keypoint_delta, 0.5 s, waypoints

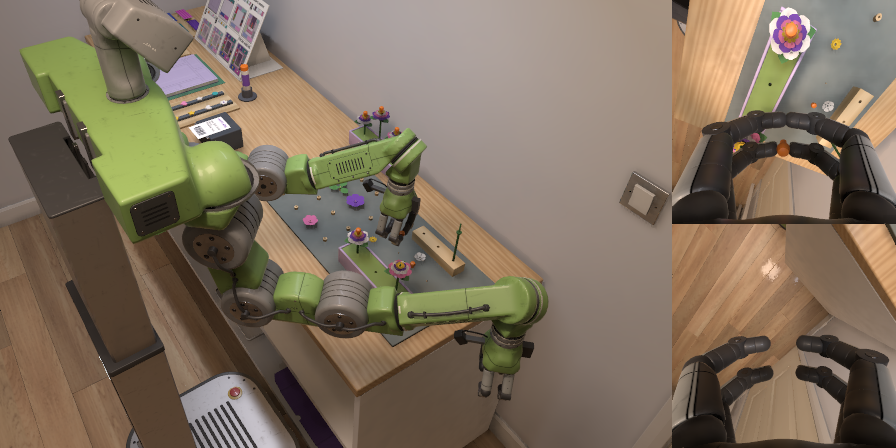R 312 1040 639, 0 100 0, 19 0 98, 25, tips 19 -20 131, 18 20 130, -18 20 130, -18 -20 131. L 146 1000 1007, 0 100 0, 52 0 86, 0, tips 18 8 130, 18 -5 130, -18 -13 130, -18 13 130. Base. Camera 1180, 0 69 72, 100 0 0

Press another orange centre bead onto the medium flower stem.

R500500500499500495501500504t500500500i500501500m500500500r500500499 L493503439500500500500500500t500498499i500503498m500503498r500496499 B500500500
